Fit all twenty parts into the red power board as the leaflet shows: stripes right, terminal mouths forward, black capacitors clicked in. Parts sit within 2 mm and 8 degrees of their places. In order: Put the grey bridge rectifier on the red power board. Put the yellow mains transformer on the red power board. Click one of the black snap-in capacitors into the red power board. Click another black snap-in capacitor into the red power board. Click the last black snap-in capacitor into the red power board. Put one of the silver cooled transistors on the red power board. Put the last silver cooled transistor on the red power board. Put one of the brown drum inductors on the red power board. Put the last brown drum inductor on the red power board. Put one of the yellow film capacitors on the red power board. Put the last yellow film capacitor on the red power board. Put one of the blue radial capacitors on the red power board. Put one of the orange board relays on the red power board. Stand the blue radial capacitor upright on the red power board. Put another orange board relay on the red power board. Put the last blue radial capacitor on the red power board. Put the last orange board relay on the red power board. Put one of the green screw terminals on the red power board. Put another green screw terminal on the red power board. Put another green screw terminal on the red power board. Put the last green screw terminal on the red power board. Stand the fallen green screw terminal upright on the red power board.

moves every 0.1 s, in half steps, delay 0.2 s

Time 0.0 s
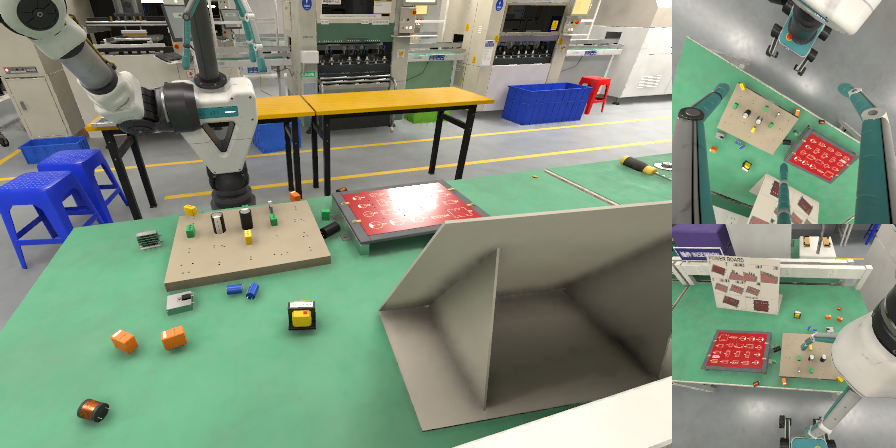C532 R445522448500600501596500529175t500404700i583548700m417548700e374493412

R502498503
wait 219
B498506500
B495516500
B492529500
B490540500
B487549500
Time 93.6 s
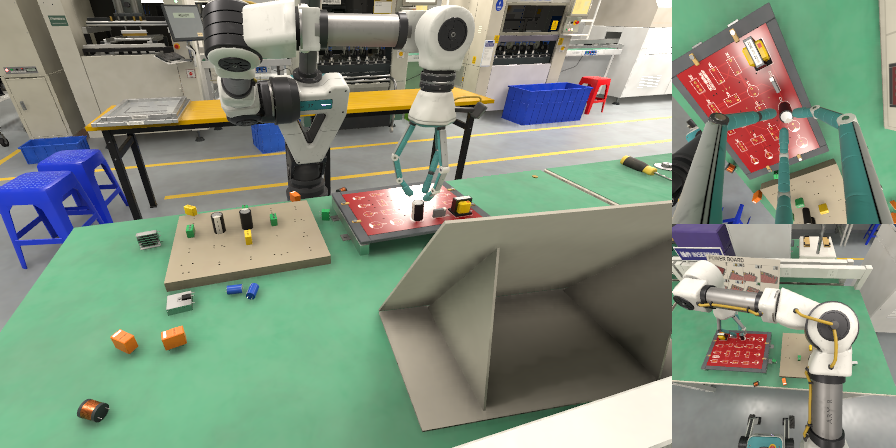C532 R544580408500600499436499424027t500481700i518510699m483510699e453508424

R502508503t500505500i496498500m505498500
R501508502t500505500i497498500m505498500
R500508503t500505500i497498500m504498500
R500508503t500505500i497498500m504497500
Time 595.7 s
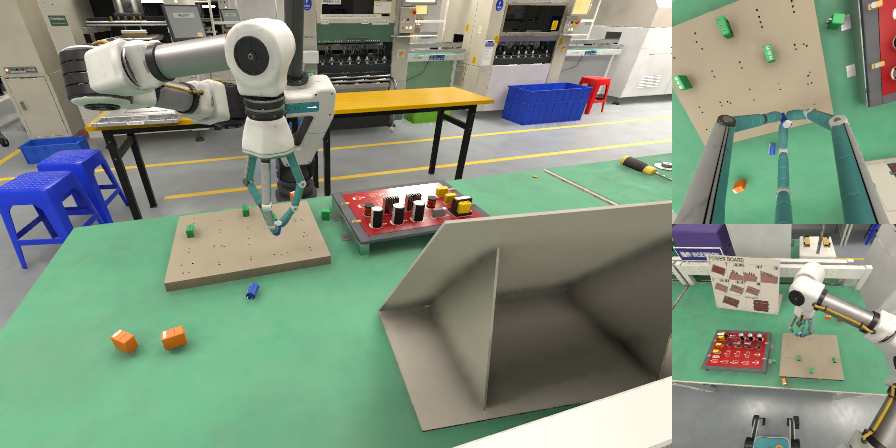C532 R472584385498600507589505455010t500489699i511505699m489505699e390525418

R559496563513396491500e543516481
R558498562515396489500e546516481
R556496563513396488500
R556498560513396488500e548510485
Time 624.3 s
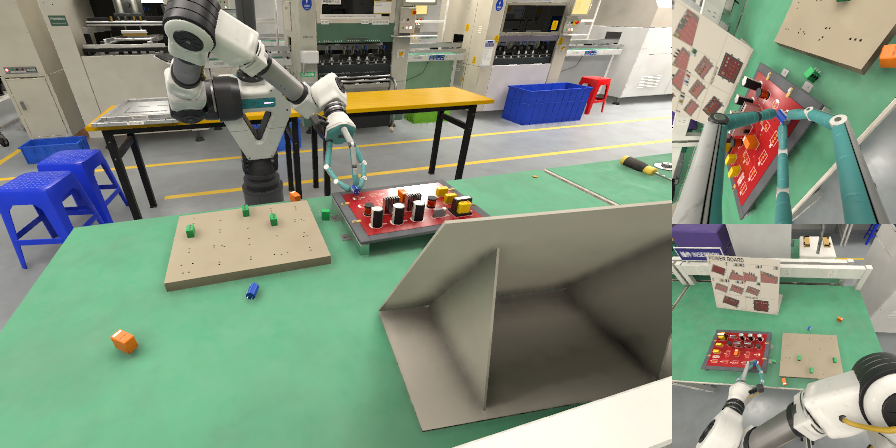C532 R510589437520561423486579559018t500480699i512505699m487505699e427502450

R478484422537554446500e416532443
R478486422542564442500
R479488424543570441500
R480490428543574444500
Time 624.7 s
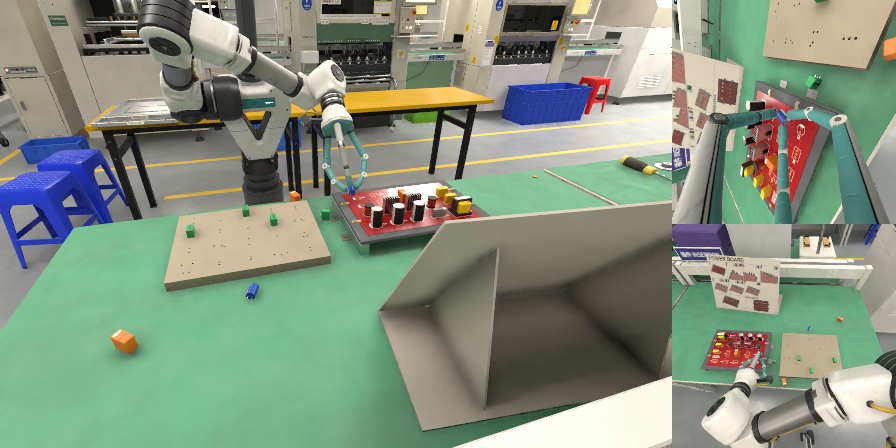C532 R508585427518569430519568571018t500480699i512505699m487505699e417504443

R481494430543578444500
R483494433541582448500e458540469
R483494433541584450500e463540473
R484494435541588455500e475534479
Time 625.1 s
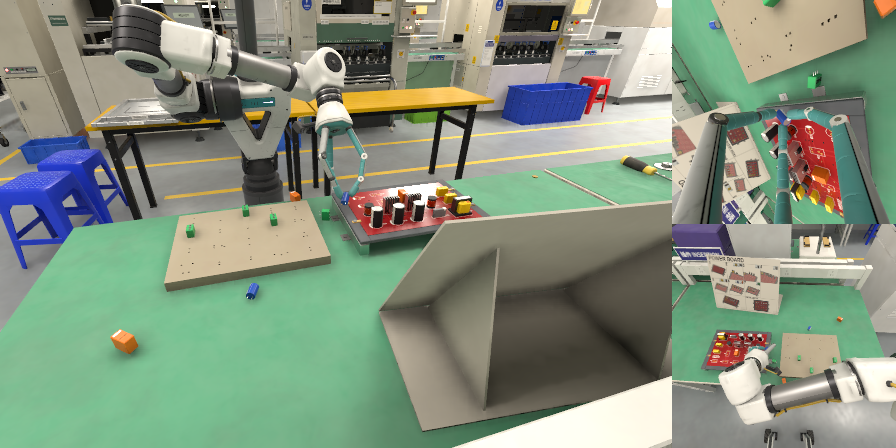C532 R504585416515580442565536567018t500480699i512505699m487505699e407511436

R484492435541590458500e480530483
R484494437539592462500
R486496436538594464500
R486496436536596468500
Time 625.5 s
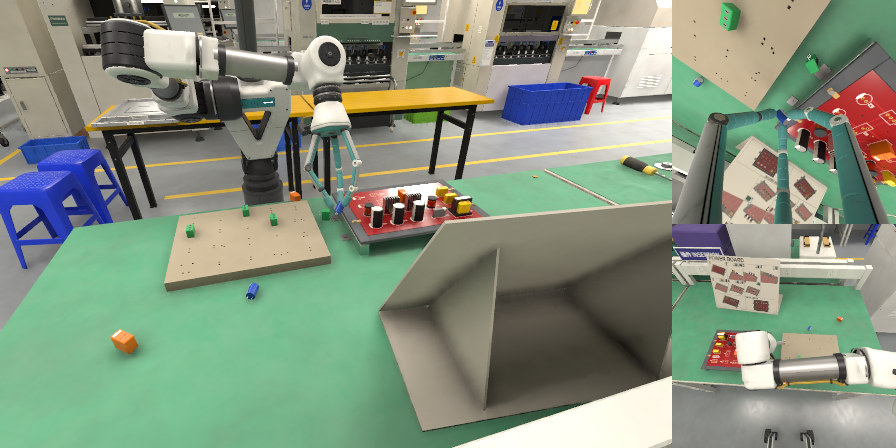C532 R501585406511589456595503531018t500480699i512505699m487505699e402516432

R483496436536596471500e507526490
R483496433535598477500e518522494
R481498430533598481500e528518497
R482500429531598485500
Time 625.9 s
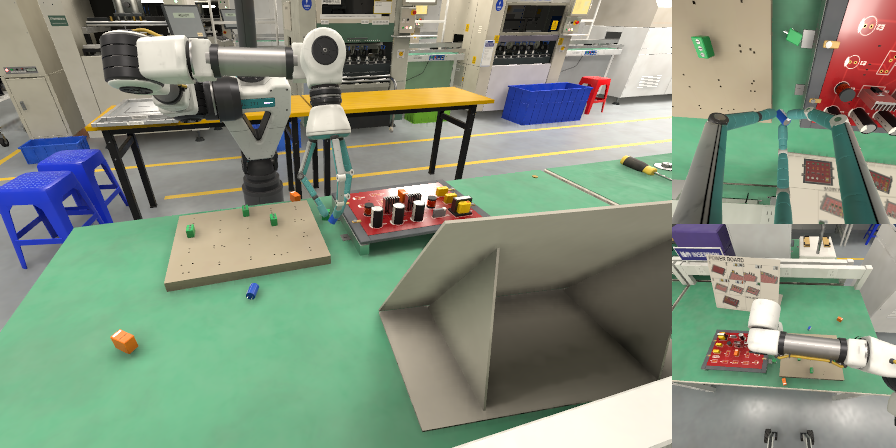C532 R498585396508595471596485476018t500480699i512505699m487505699e402520430

R480502425529598489500
R480504425527594493500
R479506424526588496500
R482514431522576499500
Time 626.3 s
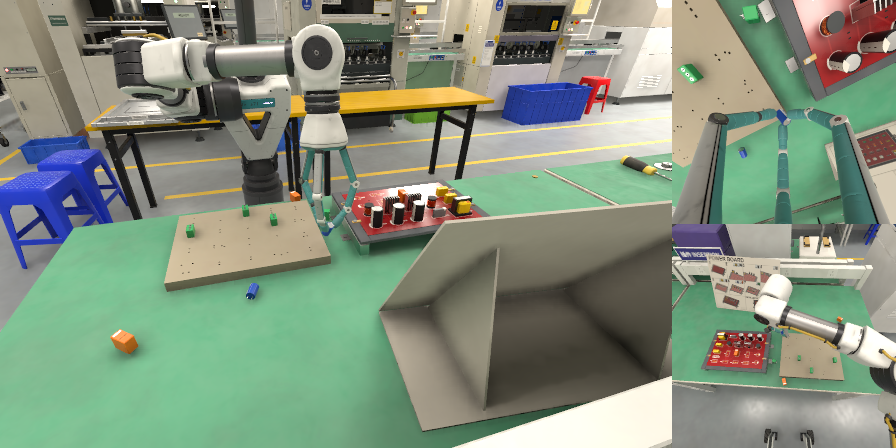C532 R495585384504599486567487427018t500480699i512505699m487505699e407523430

R486520443517560500500
R491532464510540503500e560530511
R495536484
R496530501
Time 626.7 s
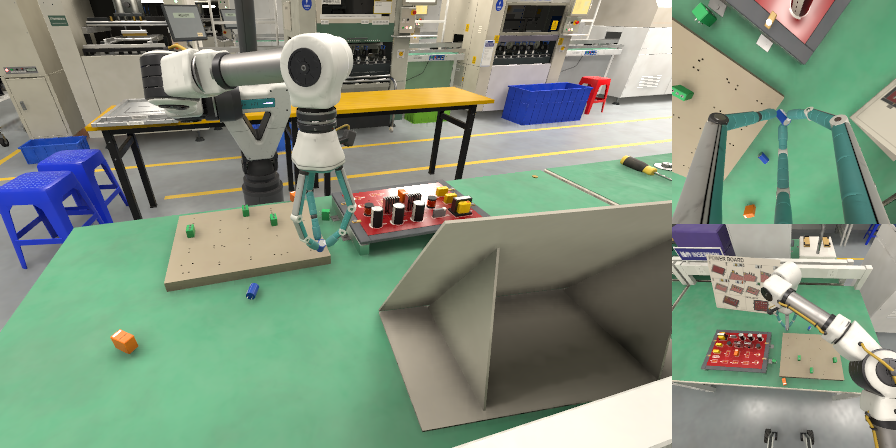C532 R492588374501600498532498405018t500480699i512505699m487505699e417528431

R495518511
R495504516
R495496521
R495492521
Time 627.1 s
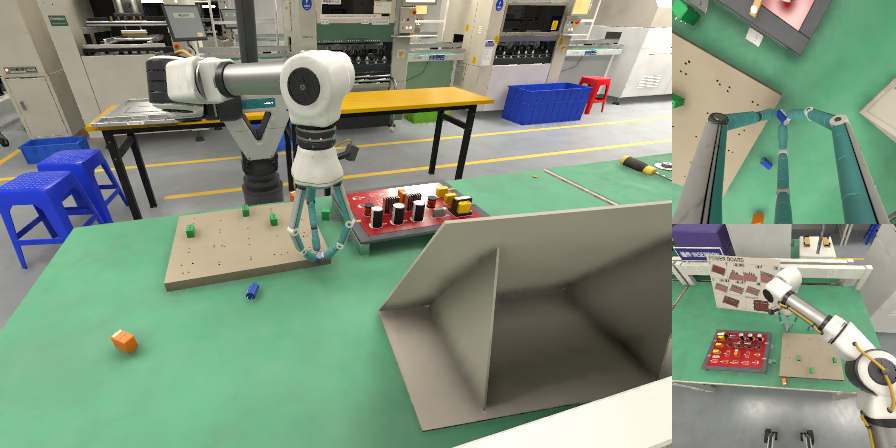C532 R491593373500600499526499404018t500480699i512505699m487505699e419530431

R497492520502500499500
R499494516
R500494510
hold
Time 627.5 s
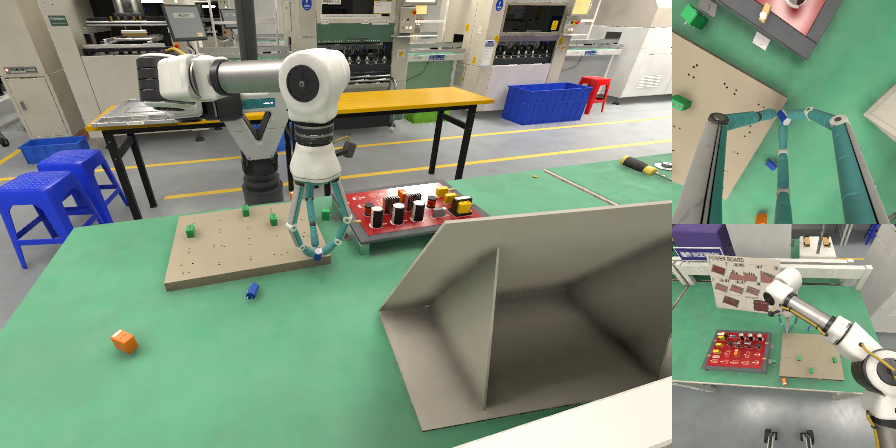C532 R491592376500600499527499404018t500480699i512505699m487505699e416529430

hold
hold
hold
hold
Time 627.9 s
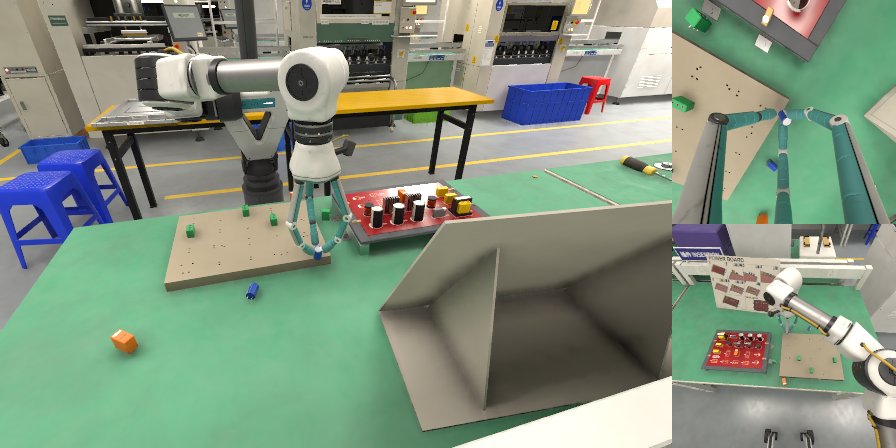C532 R491592376501600500527500404018t500480699i512505699m487505699e415528430

R499498506
hold
hold
hold
hold
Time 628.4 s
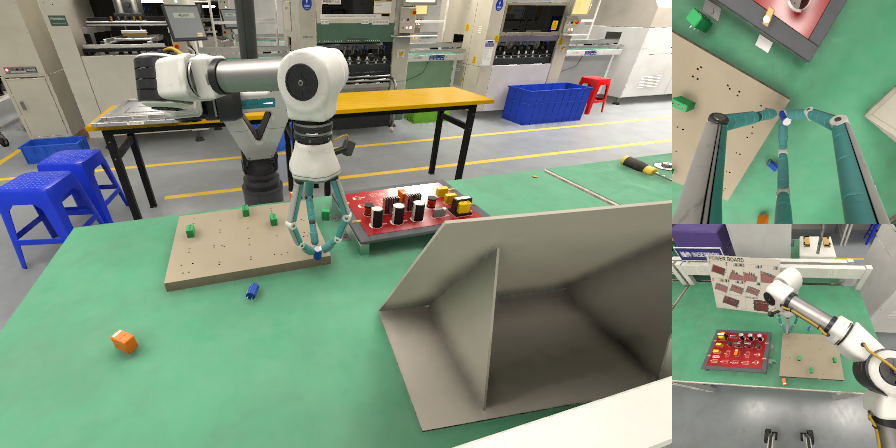C532 R490592377501600500527500404018t500480699i512505699m487505699e415528430

Rt500509500
hold
hold
hold
hold
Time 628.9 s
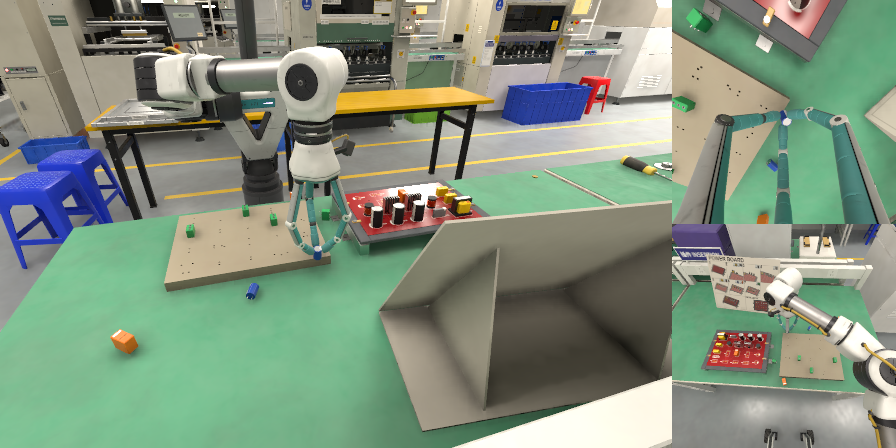C532 R490592377501600500527500404013t500488699i512505699m487505700e414528430

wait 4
R501482502500494500500
R505468504501486502500
R510454517503466500500
R519454536506444501500
R523460552507422500500e523490511
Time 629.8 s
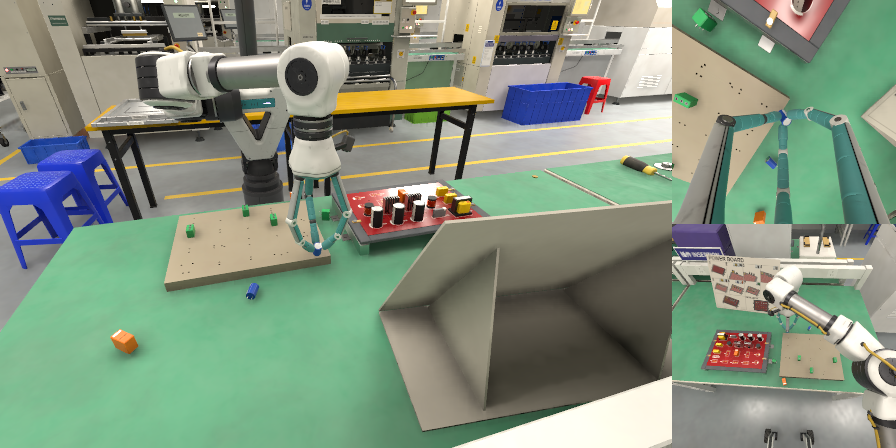C532 R491589377500600500531500405012t500489699i512505699m487505699e415528431

R527468564509408499500e519494509
R527476567509398499500e518498507
R526482566510394497500e519506506
R526490563512392496500e524512505
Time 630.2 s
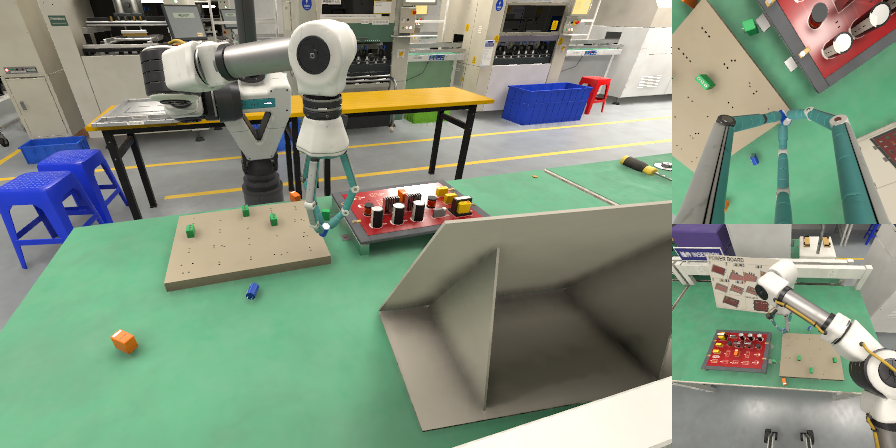C532 R494584385500600504567503426012t500489699i512505699m487505699e418526432

R528494562512390493500e522514503
R526496560513390491500
R525496558513390491500
R525496558513390488500
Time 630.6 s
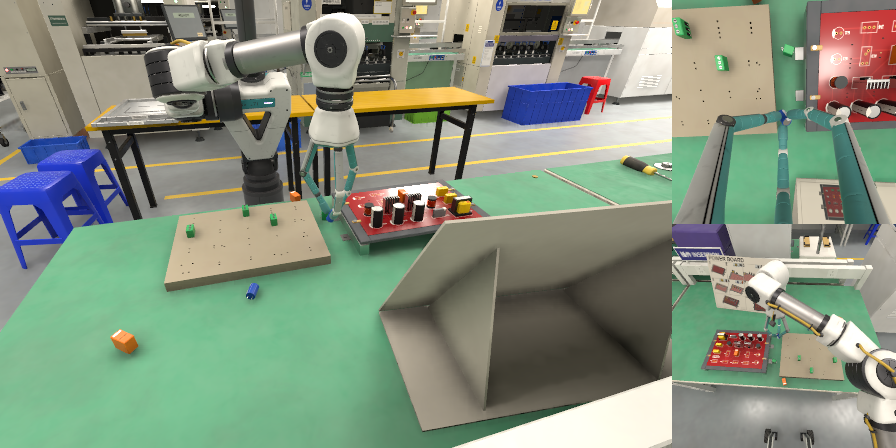C532 R498582395498600510597504478012t500489699i512505699m487505699e420526433

R524498557513390488500e524516505
R525498558514390485500e521500509
R525496558514390485500e521498512
R526498560514392482500e523508508
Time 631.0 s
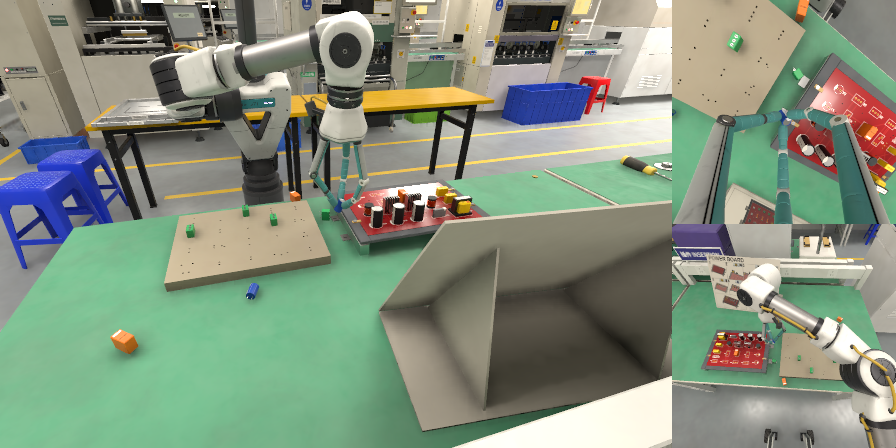C532 R502582404497599516592497538012t500489699i512505699m487505699e422529433

R526500560516392481500e523502511
R529500563515394479500e523502511
R530498568513396478500e523508508
R529500570513400478500e520508507
